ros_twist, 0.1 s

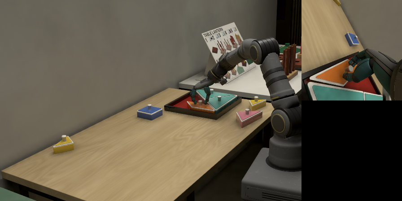R 491 -273 857, 8 -5 -100, 96 28 6, 31, tips 13 18 104, 18 61 105, 3 61 106. Base. Camera -189 1501 1497, 44 -84 -31, -89 -45 -4

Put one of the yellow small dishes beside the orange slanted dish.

twist: {linear: {x: 0.002, y: -0.001, z: 0.090}, angular: {x: 0.00, y: 0.00, z: 0.00}}
gripper: {position: 0.031}
thumb: {thumb_x: 0.000, thumb_y: 0.000, thumb_z: 0.000}
index: {index_x: 0.000, index_y: 0.000, index_z: 0.000}
middle: {middle_x: 0.000, middle_y: 0.000, middle_z: 0.000}
cmd_vel: {linear: {x: 0.000, y: 0.000}, angular: {z: 0.00}}
